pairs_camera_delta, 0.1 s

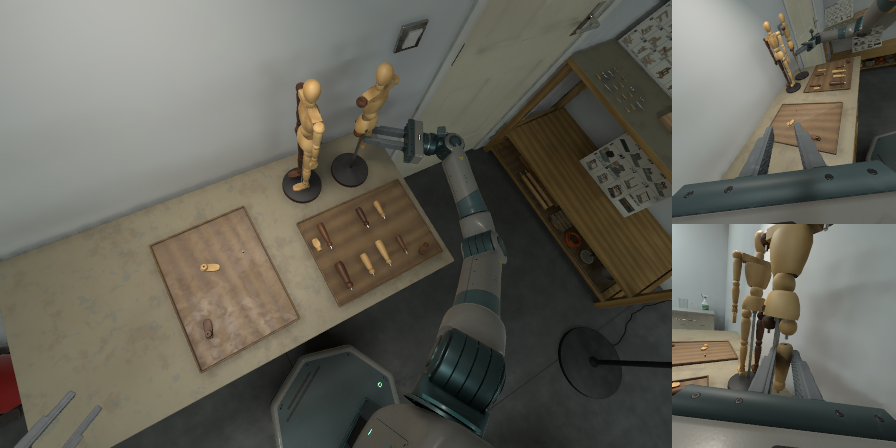R 98 -271 1012, -99 -13 -11, 8 -93 36, 27. L -439 314 574, 28 -60 75, 77 61 19, 38. Base. Camera 1028, 14 -35 -93

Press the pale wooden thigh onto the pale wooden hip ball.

R: position x=+1 y=-1 z=-4 rotation rx=+0.2 ry=-0.6 rz=+0.2 grip=-10 | L: position x=+0 y=+0 z=+0 | base forward=+0 left=+0 turn_left=+0.0
